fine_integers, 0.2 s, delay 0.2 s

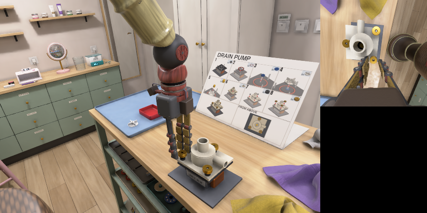R 531 -16 101, 1 0 -100, -99 -15 0, 31. Camera 209 -385 466, 54 73 -42, 77 -63 -11
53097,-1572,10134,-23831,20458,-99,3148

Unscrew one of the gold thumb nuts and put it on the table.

52336,-2165,10214,-30633,7133,-134,1549
